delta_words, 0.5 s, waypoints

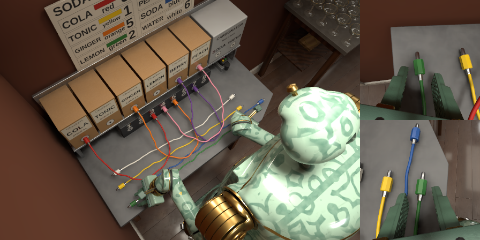R 337 1154 558, 36 76 53, 82 0 -57, 34. L -142 1153 189, -61 77 -21, -32 0 95, 34. Base. Camera 1212, 2 90 43, 100 -2 0

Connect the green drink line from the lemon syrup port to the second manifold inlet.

R right 13 down 38 away 16 tipaway 0 L left 23 down 40 near 8 tipaway 0 B500500500
